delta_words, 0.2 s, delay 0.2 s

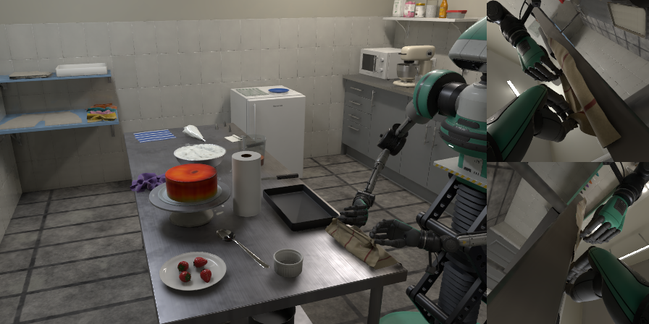R 333 701 1331, -90 -8 -43, 43 1 -90, 0, tips 13 38 125, 21 50 125, 4 50 126, -13 47 122, -28 49 109. L 408 697 1184, -92 -8 -37, 37 0 -93, 0, tips 15 -42 122, 21 -57 125, 4 -56 124, -12 -53 122, -27 -56 110. Base. Camera 1594, 0 34 94, 100 1 0

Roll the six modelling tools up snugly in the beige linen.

R right 1 down 2 away 1 tipnear 1 tipleft 1t503514495i499492497m500495498r500500500l500501500 L down 1 tipnear 1 tipleft 1 open 1t500496499i500503499m500501500r500500500l500499500 B500500500
